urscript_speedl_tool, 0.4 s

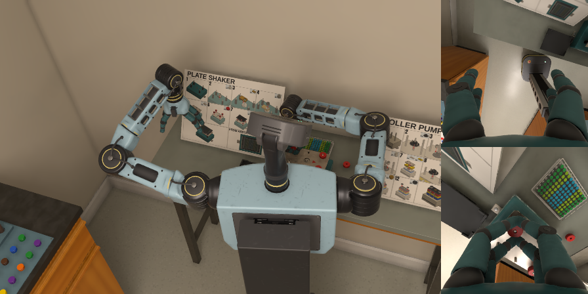R 85 1534 1317, 0 100 0, 94 0 33, 0, tips 20 0 127, 19 6 132, -19 4 131, -19 0 128. L -293 1294 1254, 0 100 0, 99 0 -12, 112, tips 19 66 131, 19 -66 131, -19 -66 131, -19 66 131. Base. Camera 1638, -9 75 66, 99 12 0

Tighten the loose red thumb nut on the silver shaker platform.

speedl(in_tool([0.000, 0.000, -0.001, 0.01, -0.01, 2.16]), a=5) # right
rq_move(255) # right
set_thumb([0.000, 0.000, 0.000]) # right
set_index([0.000, 0.000, -0.003]) # right
set_middle([0.000, 0.000, -0.002]) # right
set_ring([0.000, 0.000, 0.004]) # right
speedl(in_tool([0.000, 0.000, 0.000, 0.00, 0.00, 0.00]), a=5) # left
rq_move(0) # left
set_thumb([0.000, 0.000, 0.000]) # left
set_index([0.000, 0.000, 0.000]) # left
set_middle([0.000, 0.000, 0.000]) # left
set_ring([0.000, 0.000, 0.000]) # left
set_base([0.000, 0.000, 0.000])
